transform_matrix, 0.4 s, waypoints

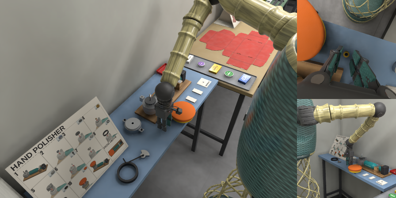R 547 -70 34, 0 0 -100, 0 100 0, 31. Base. Camera 162 527 929, 44 -55 -71, -80 -59 -4
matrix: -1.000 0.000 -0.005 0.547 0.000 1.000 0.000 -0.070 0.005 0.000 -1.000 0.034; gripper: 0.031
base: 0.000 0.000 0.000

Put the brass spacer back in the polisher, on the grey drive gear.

matrix: -1.000 -0.001 -0.004 0.545 -0.001 1.000 0.000 -0.071 0.004 0.000 -1.000 0.022; gripper: 0.029
